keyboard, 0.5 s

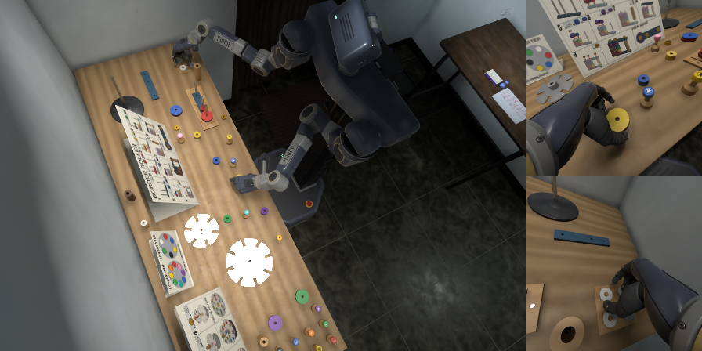R -230 1344 1081, -2 98 -18, -99 0 11, 25, tips 15 19 125, 15 75 125, 6 44 74, -10 40 66, -21 39 60. L 73 1351 489, -10 91 41, 97 0 24, 44, tips 15 -6 124, 15 -87 125, 6 -43 74, -10 -40 66, -22 -39 59. Base. Camera 1393, 12 93 35, 99 -13 0

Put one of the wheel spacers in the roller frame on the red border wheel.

R> x1 L> d1 f23 s2 z4
